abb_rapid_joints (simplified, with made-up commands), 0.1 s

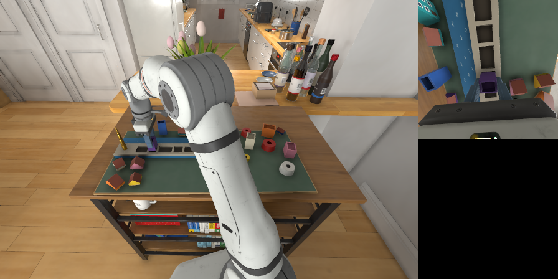R joints -23 26 90 0 64 128, 574 218 71, 0 0 -100, -97 26 0, 35. Torso joints 455. Base. Head -15 42. Camera 4 128 553, 72 -19 -67, -26 -97 0
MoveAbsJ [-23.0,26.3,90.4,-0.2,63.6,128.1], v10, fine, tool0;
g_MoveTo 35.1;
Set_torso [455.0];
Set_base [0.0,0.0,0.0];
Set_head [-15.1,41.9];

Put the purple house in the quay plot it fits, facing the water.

MoveAbsJ [-23.1,26.4,90.7,-0.2,63.2,128.1], v20, fine, tool0;
g_MoveTo 25.3;
Set_base [0.1,0.0,0.0];
